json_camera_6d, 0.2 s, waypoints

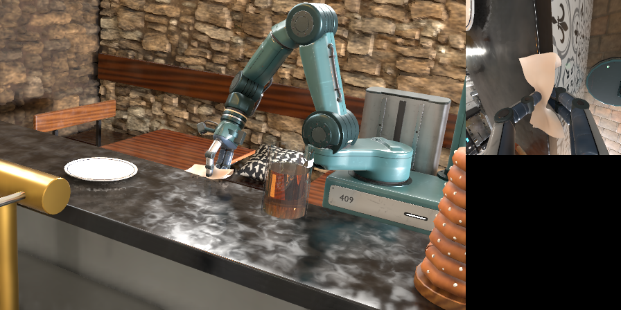R -50 43 1344, -37 91 -21, 40 35 85, 3, tips 0 -10 121, 10 7 122, -10 7 122. Camera 435, 9 -95 -28
{"arm": {"position": [-0.050, 0.043, 1.344], "rotation": [-0.842, -0.229, 0.489, 0.397, 0.352, 0.848], "gripper": 0.003, "thumb": [0.000, -0.010, 0.121], "index": [0.010, 0.007, 0.122], "middle": [-0.010, 0.007, 0.122]}}

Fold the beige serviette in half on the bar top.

{"arm": {"position": [-0.049, 0.043, 1.344], "rotation": [-0.842, -0.228, 0.489, 0.397, 0.352, 0.848], "gripper": 0.004, "thumb": [0.000, -0.012, 0.122], "index": [0.010, 0.009, 0.123], "middle": [-0.010, 0.007, 0.122]}}
